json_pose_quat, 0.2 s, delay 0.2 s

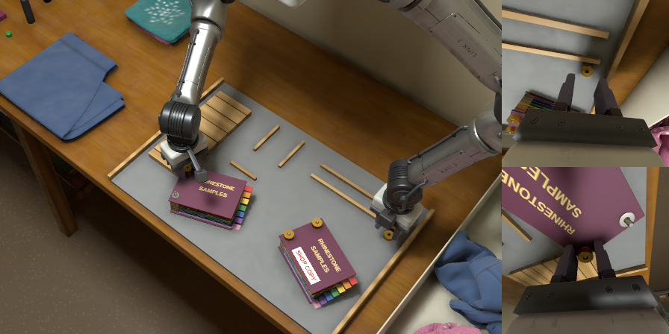R 196 -48 895, 0 0 -100, 98 -22 0, 30. L 9 397 881, 0 -1 -100, -1 100 -1, 34. Base. Camera 799 666 2185, -44 -38 -81, -65 76 0
{"right": {"position": [0.196, -0.048, 0.895], "rotation": [0.002, -0.781, -0.624, 0.000], "gripper": 0.030}, "left": {"position": [0.009, 0.397, 0.881], "rotation": [0.002, -0.005, 1.000, -0.004], "gripper": 0.034}, "base": [0.000, 0.000, 0.000]}

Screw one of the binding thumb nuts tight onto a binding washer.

{"right": {"rotation": [0.002, -0.636, -0.772, 0.000]}}
